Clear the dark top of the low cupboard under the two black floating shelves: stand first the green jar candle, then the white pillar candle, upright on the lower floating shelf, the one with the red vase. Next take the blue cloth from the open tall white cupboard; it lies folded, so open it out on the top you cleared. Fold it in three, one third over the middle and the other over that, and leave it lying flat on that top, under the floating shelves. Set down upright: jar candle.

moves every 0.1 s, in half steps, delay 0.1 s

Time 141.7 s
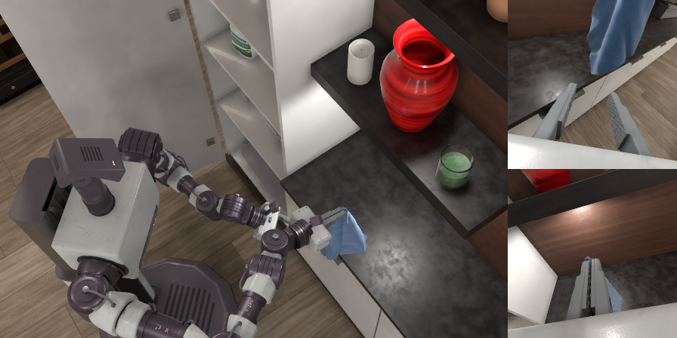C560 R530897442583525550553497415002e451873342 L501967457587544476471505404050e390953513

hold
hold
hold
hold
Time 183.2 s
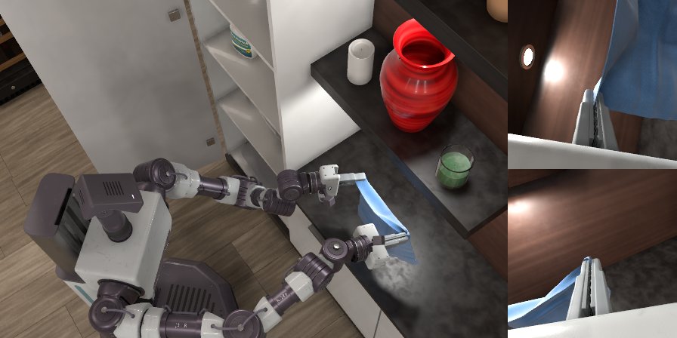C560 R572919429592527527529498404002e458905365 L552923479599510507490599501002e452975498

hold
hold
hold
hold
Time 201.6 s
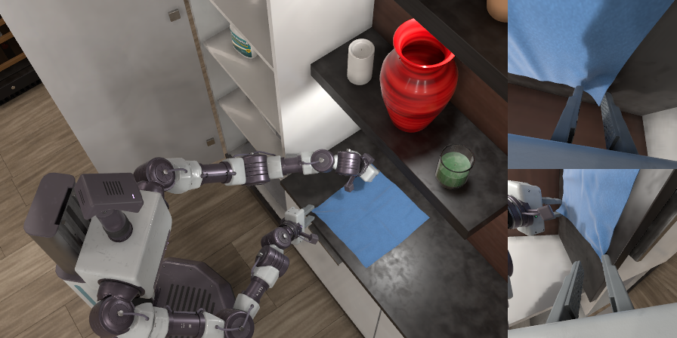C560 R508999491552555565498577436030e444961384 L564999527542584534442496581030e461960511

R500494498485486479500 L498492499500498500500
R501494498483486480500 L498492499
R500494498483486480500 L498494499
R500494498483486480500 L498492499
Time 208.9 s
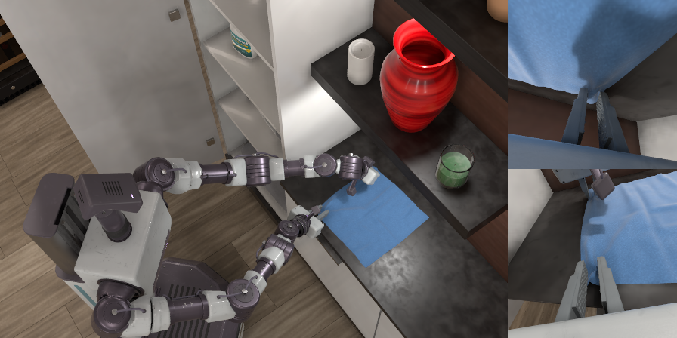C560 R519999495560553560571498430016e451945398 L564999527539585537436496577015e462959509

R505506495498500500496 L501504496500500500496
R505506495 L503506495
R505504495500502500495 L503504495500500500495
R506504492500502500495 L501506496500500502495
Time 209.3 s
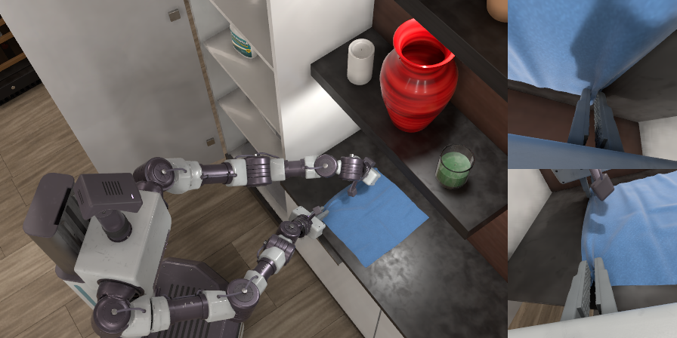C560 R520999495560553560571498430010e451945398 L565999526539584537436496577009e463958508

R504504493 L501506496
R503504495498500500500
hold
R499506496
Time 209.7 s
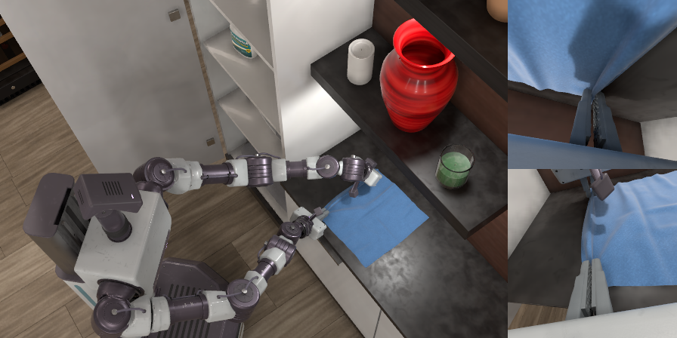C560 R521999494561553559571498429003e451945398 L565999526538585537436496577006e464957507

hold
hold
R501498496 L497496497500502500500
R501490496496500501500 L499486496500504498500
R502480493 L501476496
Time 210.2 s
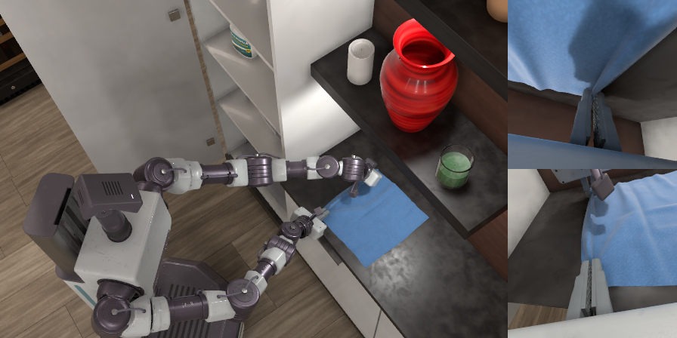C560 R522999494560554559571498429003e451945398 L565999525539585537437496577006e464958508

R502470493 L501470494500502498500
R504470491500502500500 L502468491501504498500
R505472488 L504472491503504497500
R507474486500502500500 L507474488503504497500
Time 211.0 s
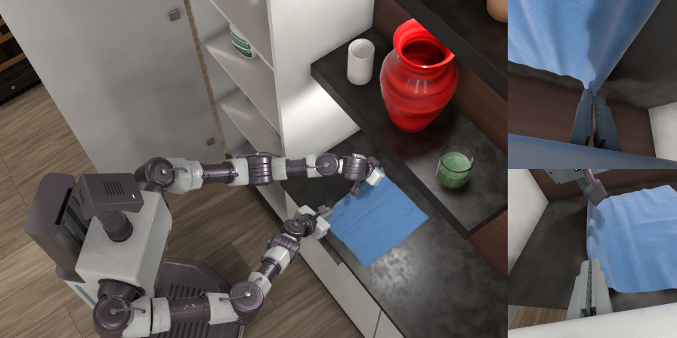C560 R525998490561555557569497428003e454938393 L569999521545582536442496581006e464957508

R514482480 L513482478505508495500
R513484478500504500500 L513482478504508493500
R513486478 L513486478504510493500
R515490478500504500500 L515488478504510493500
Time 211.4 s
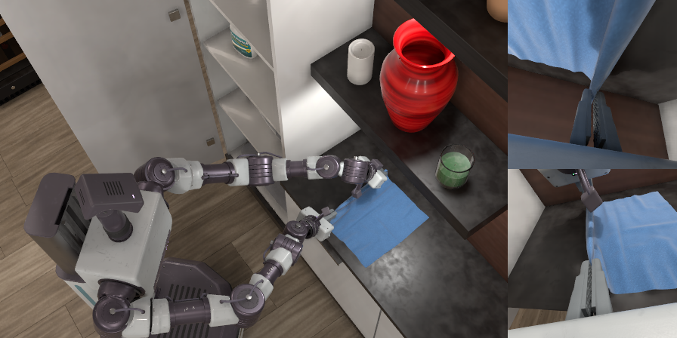C560 R528996487562555556568497427003e455937391 L571999518549580536445496584006e465956508

R517494477 L515490478504510493500
R514496480 L512494483503506495500
R509498486500502500500 L509496486503506495500
hold
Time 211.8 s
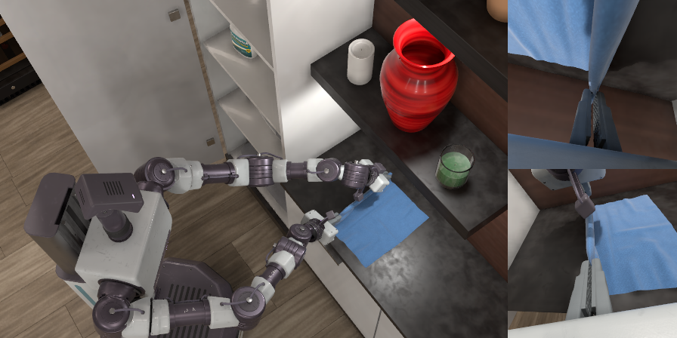C560 R531995482563555554567497425003e456936388 L575997513554576535450496587006e465956507

R499498496
hold
L498498499
hold
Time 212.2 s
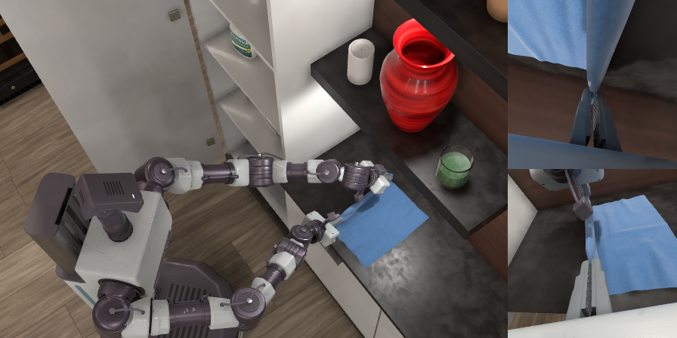C560 R532995482564555554566497425003e456936388 L576997513556575535452496587006e465956507

R499498496 L499498496
R502500493500502500500 L504498493502502500500
R505502488 L507500488503504497500
R507504486500504500500 L510502483503506495500
R508506484 L512504481502506493500
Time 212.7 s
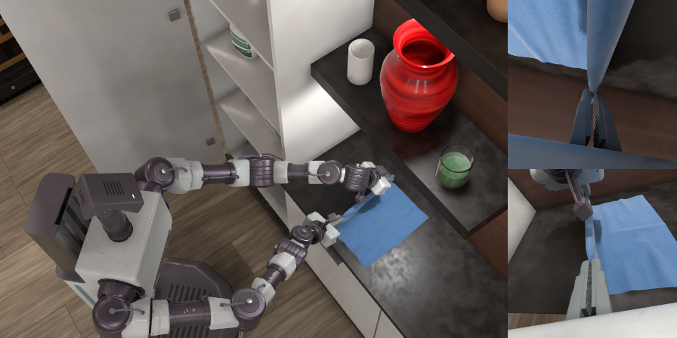C560 R532995481564555554565497424003e456936388 L577998512557575535453495588006e466955506

R509508486500504500500 L512504481502506493500
R511510485 L510506481504508493500
R509512486500502500500 L510510481505508495500
R506512484 L508514484503508495500
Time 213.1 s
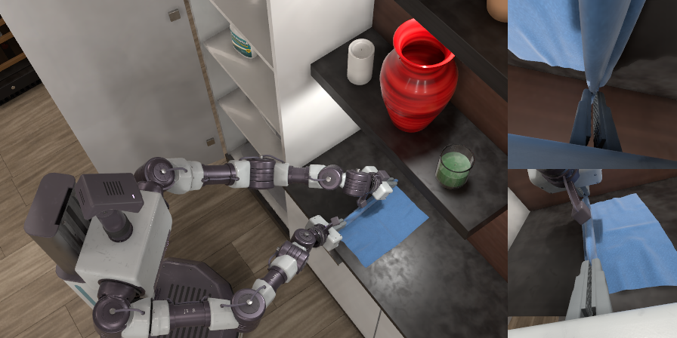C560 R535997478565555552564497423003e455937388 L580999508561571533456495590006e466956505

R506514484500502500500 L508512484501506496500
R507516486 L504514485503506495500
R504516491500502498500 L505514486503506495500
R504516491 L503516489501504496500
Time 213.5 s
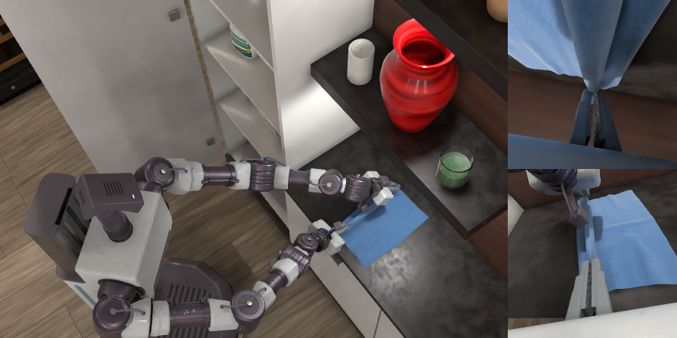C560 R537999475566555551563497422003e455939388 L582999505565569532460495592006e466956504

R502518493500502500500 L504516491501504496500
R502516493 L502514493
R499512496500502500500 L501510496501502498500
R497506497 L499504496
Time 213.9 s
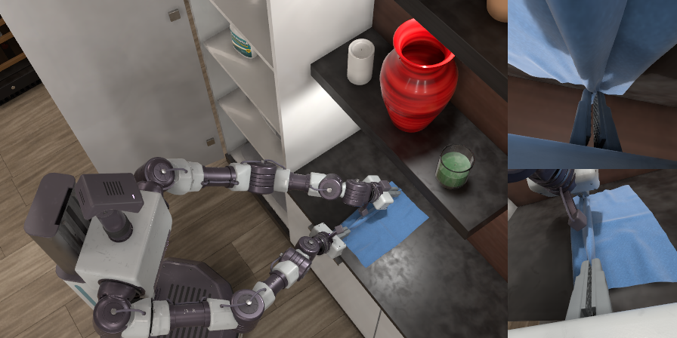C560 R538999474566555550562497422003e454941389 L583999503568567531463495593006e466957502

hold
hold
R498498499 L496498499
hold
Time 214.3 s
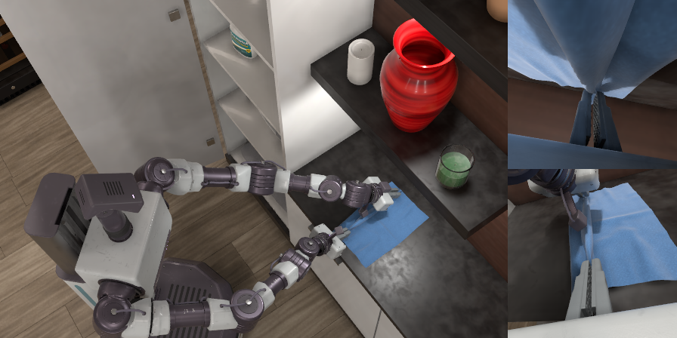C560 R538999474567555550562497421003e454942389 L583999503568567531463495593006e466957502

hold
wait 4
R501496494500500500509 L497494497500502500508
R502496489500500500517 L498494492500502500516
R503496487 L498494490
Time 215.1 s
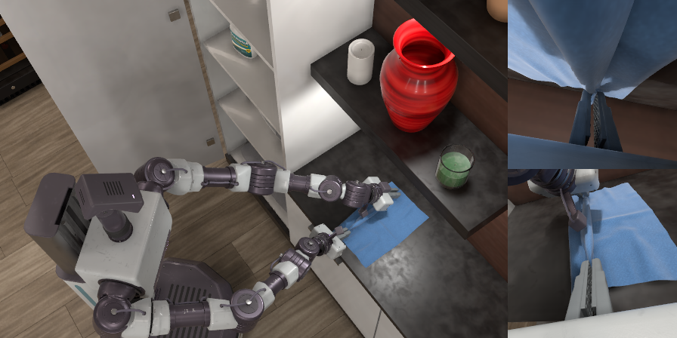C560 R538999473566555550562497421005e454942389 L583999503568567530464495593010e466957502

R502496489502500500517 L499494488500500500514
R501496487 L499492488
R501496487500500500512 L499494488500500500511
R503496487 L497494488
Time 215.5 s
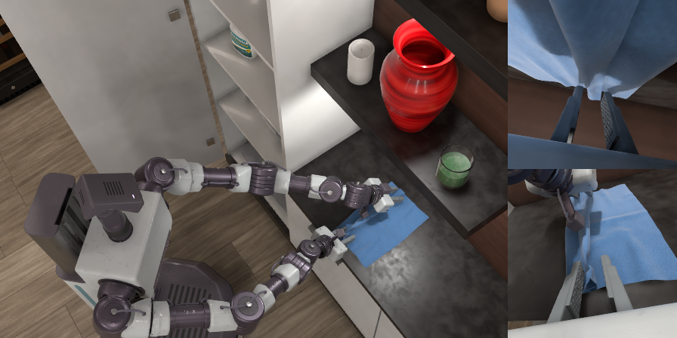C560 R539999471567555550562497421029e454942387 L583999501568567530464495593030e466957501

R503496489500500500512 L497494488500500500512
R501496487 L498494490
R502496489 L500496490
R500496492
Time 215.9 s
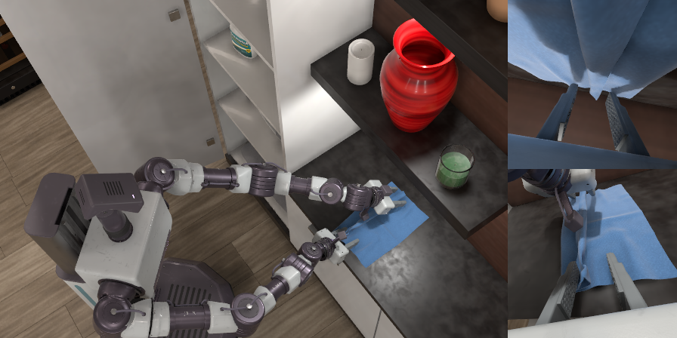C560 R540999469566555550562497421046e454941385 L584999499568567530464495593046e467957499

L497496497
hold
hold
hold
R500498498 L497500497501500498500
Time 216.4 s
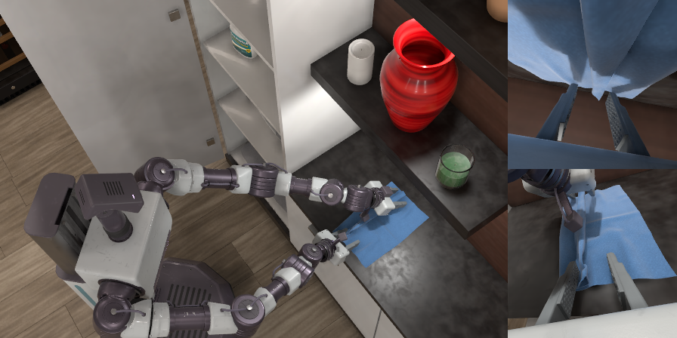C560 R540999468566555550562497421046e454941385 L584999498568567530464495593046e467957499

R501498496 L499502496
R501496494 L501502494501502498500
R502494491 L502498493501502498500
R503492489 L502494489501502498500
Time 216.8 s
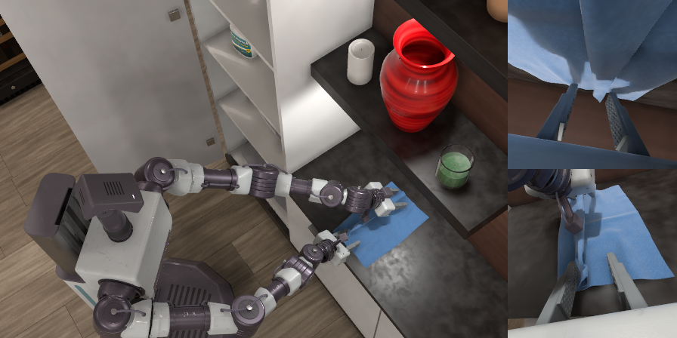C560 R541999467566555550562497421046e454941385 L584999497569566530465495593046e467957498

R505490488 L503490489500502498500
R505490488 L505488488500502498500
R506492490 L506488490501502498500
R506494490 L503490489501502498500
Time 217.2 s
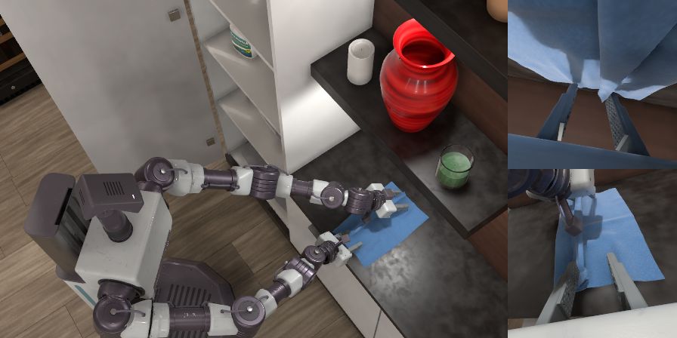C560 R542999465566555550562497421046e455940384 L586999495571565529466495594046e468956497

R505494488 L503492489
R503494489 L505496488500502498500
R504496491 L503498489501502498500
L501498494
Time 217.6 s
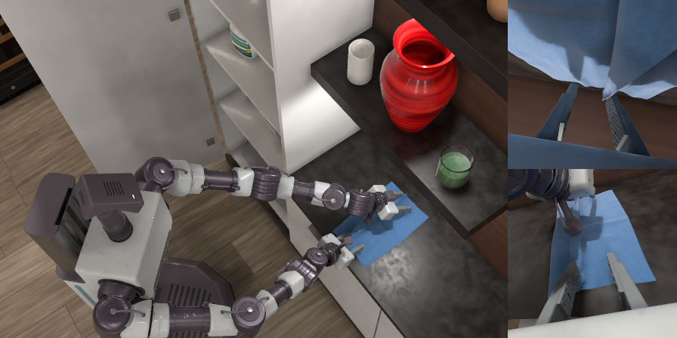C560 R543999464566555550562497421046e455939383 L587999493572564528467495594046e469955495

R500498498
hold
hold
hold
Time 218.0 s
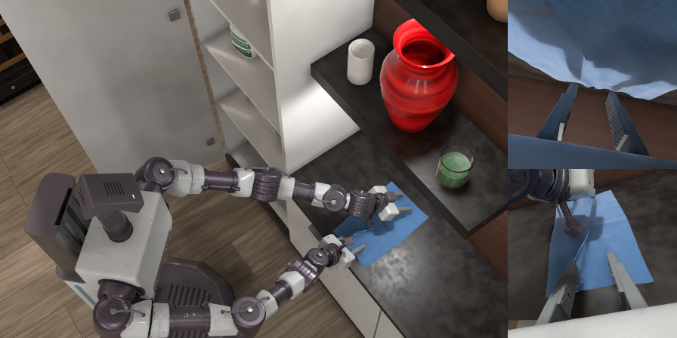C560 R544999463566555550562497421046e455939383 L588999493572563529467495594046e469954494

hold
R498490499 L499488496500504500500
R497482497498502500500 L500480492500506498494
R497478497498504500500 L502474491501508498500
R498478499 L502478491501508498485
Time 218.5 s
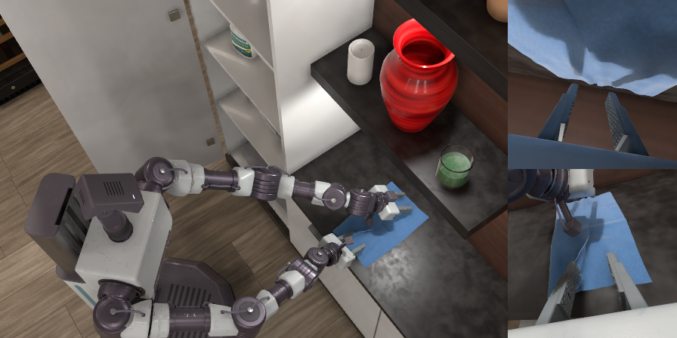C560 R544999463567556549561497421046e455938383 L588999492573563527470495595042e469954495

R500480498500504500500 L504476493501508498500
R499480496 L504476493500508498500
R496484499499502502500 L502478493500508498500
R498486499 L501484496500506498500
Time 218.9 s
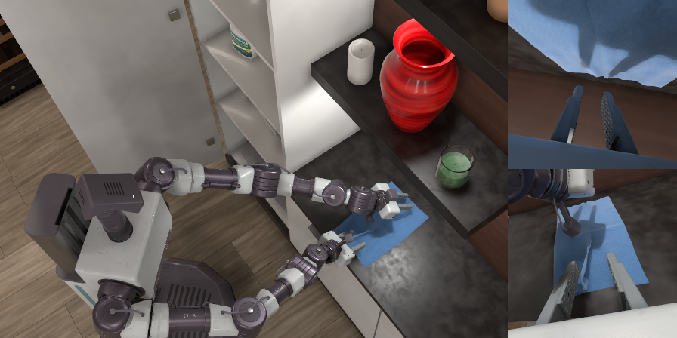C560 R544998463568556548559497420046e456936382 L590999491575562523475495597030e469954497

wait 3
L496496499
hold
L496496499
R498496499 Le503502487
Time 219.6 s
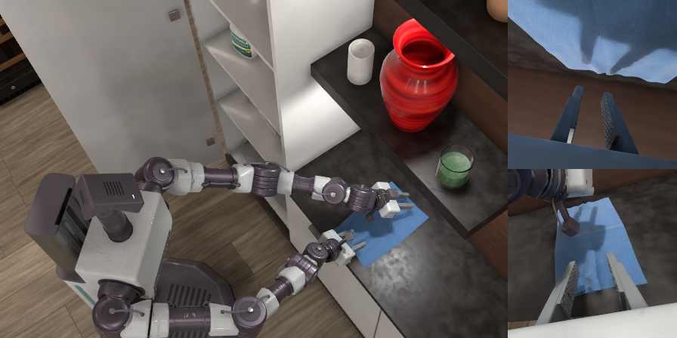C560 R544997463567557547559497419046e456935382 L590999490576561521477495597030e469953499

hold
Re502506501 Le502510493
Re504510499 L498494499e504514499
Re503514497 Le504520501
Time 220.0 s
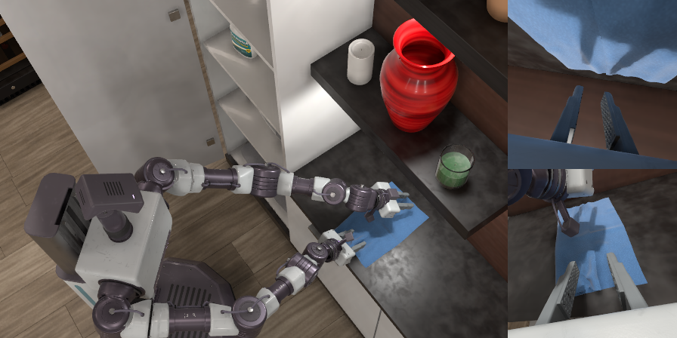C560 R544997463567557547559497419046e457936382 L590999490576562521477495597030e469956498

Re503512497 Le504518501
R497496497e505514497 Le505522503
R498494499e505516497 Le507526502
Re505518497 Le507528502
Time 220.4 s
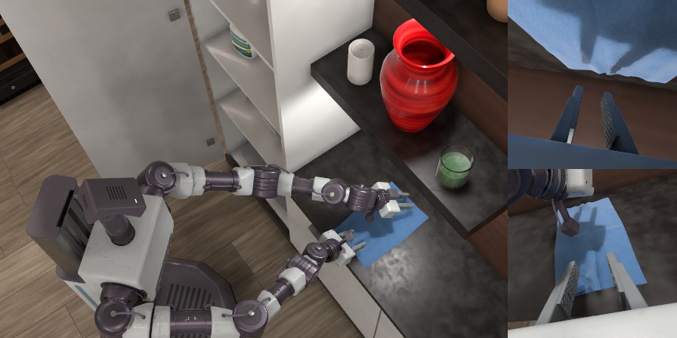C560 R544997463567557547559497419046e458938380 L590998490576561521477495597030e469961500

Re504518499 Le506530501
Re504520499 Le508530500
Re504520499 Le508530500
Re504520499 Le508528500
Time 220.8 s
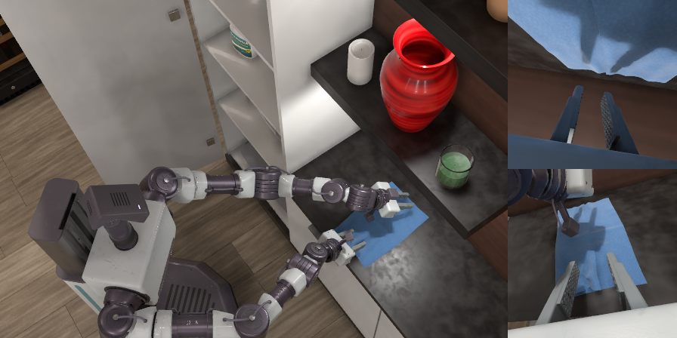C560 R544996463567557547559497419046e459942378 L590998490576561521477495597030e470968501

Re504518499 Le510528498
Re502520501 Le509528496
R498498499e502520501 Le509526496
Re501518504 Le509522496
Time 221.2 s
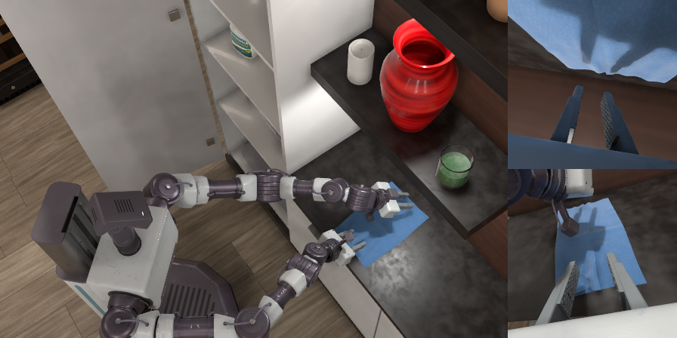C560 R544996463567557547559497419046e459945377 L590998490576561521477495597030e471974502

Re501516504 Le507520496
Re501516504 L496498499e507518494
R498498499e501514504 Le507516494
R498500499e501512504 L498498499e507512494
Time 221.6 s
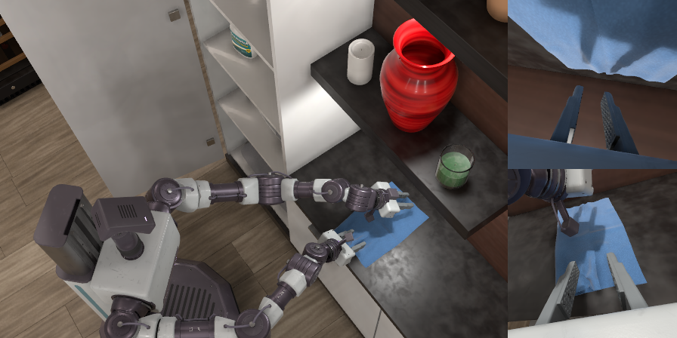C560 R544996463567557547559497419046e460947377 L590998490576561521477495597030e472978501

Re501510504 Le505508497
hold
L498498499
hold
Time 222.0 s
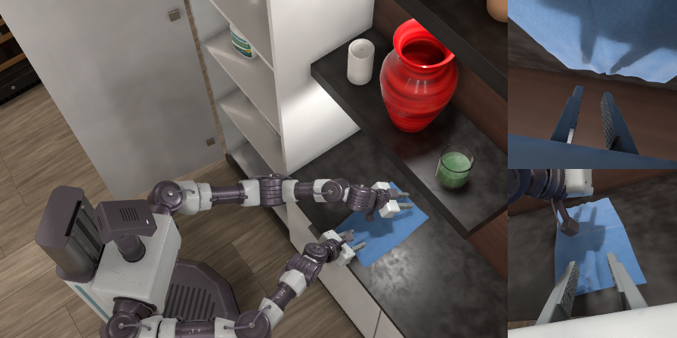C560 R544997463567557547559497419046e460949377 L590998490576562521477495597030e473980501

hold
R500500498500500500495
R506502490 L504500493501500498500
R514506482502500500490 L513502487501502498500
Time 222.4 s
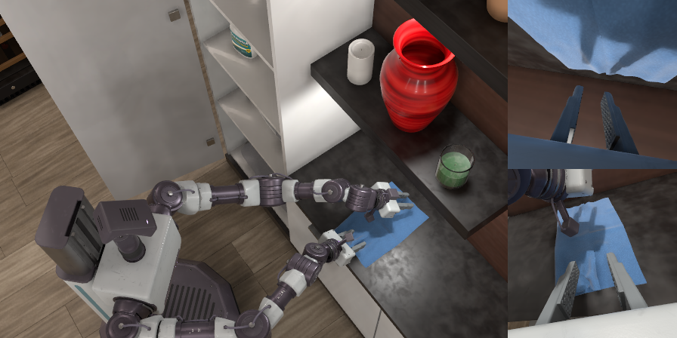C560 R544997463567557547559497419043e460949377 L590998490576561521477495597030e473980501

R522510472 L520506481501504498500
R525510467500498500494 L521508478501504498500
R523510468 L521510478501504496500
R520510471498498500500 L520508481501504496500
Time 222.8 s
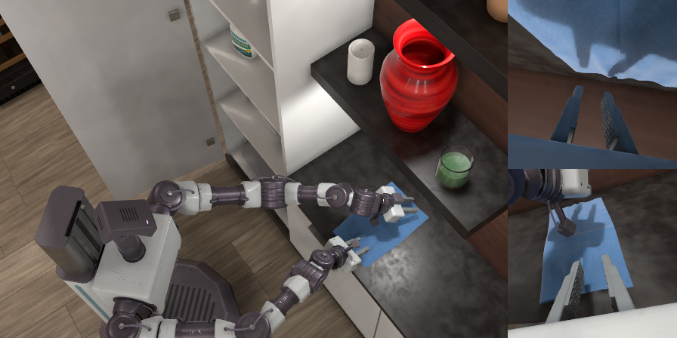C560 R550999457567557548560497420030e459950376 L595999486578560520479495598030e475977497

R514512474 L516510482501504498500
R511512479 L513510485501504498500
R508514482 L509510487
R505514486499500502500 L507514488500502498500
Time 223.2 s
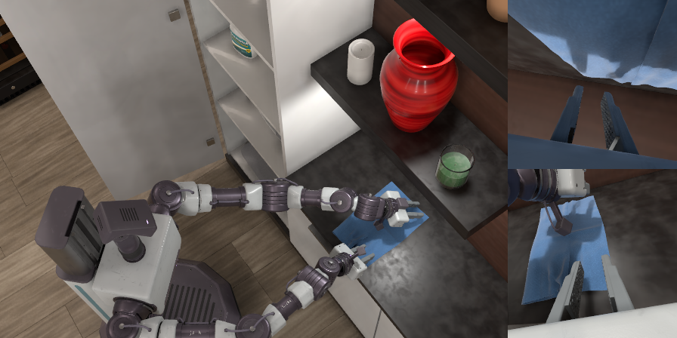C560 R552999453566558548560497420030e459951375 L598999483579558518481494598030e476975494

R505516486 L506514490499502496500
R504516491 L504514493501502496500
R501514494 L501512496501502498500
R499508496498500500500 L499508496
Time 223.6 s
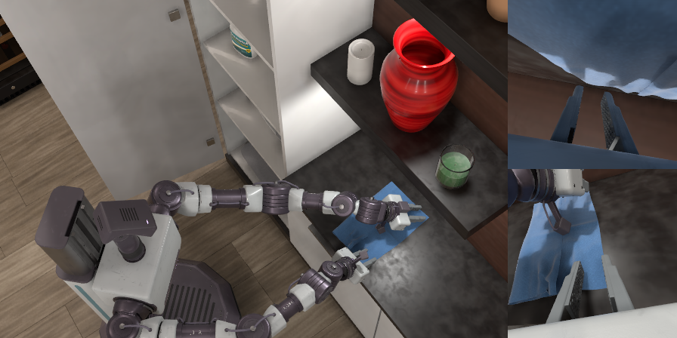C560 R554999451565559548560497420030e459953375 L600999482580557518482494598030e476975492

L498502499
R498500499500500500500
hold
hold
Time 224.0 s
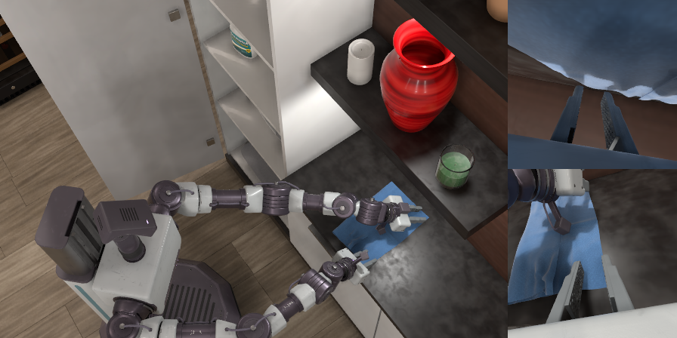C560 R554999451565559547560497420030e459953376 L600999481580557517483494598030e476975491

hold
R495498503 L495500497
R493498506 L493504498
hold
hold
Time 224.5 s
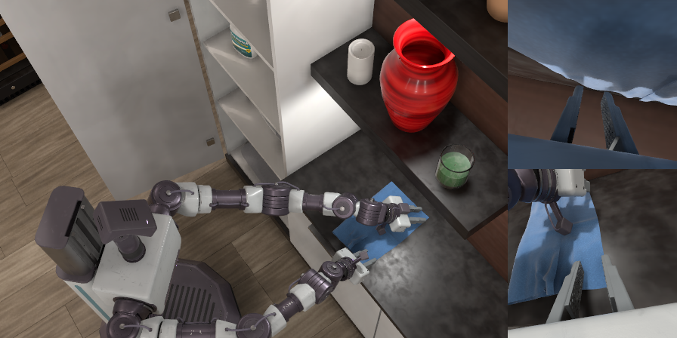C560 R553999451565559547560497420030e459953376 L600999481581557517483494598030e476975491

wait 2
R496500499 L496500499
R496502499 L496502499
R498504499 L496504499
R498506499 L496506499
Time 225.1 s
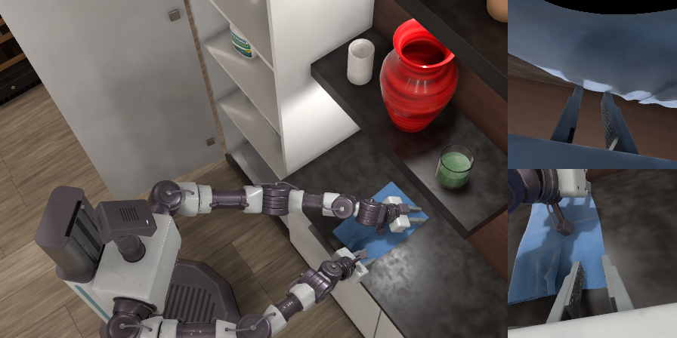C560 R553999452565559547560497420030e459954376 L600999481581557517483494598030e476976491

R498506499 L496508499
R498506499
R498508499
hold
